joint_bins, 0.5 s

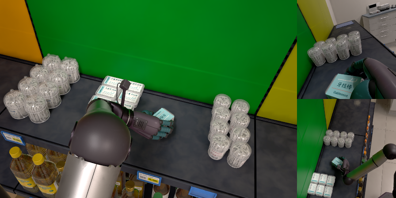R joints -88 54 23 82 89 -77 11, 120 635 40, 34 72 -60, 93 -37 7, 51, tips 16 12 125, 21 79 125, 4 77 126, -13 76 121, -28 74 109. Torso joints 730. Camera 197 72 728, -16 67 -72, 96 28 5

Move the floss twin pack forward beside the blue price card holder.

131 114 131 139 132 126 125 95 128 128 128 128 128 128 128 128 128 128 128 128 128 128 128 128
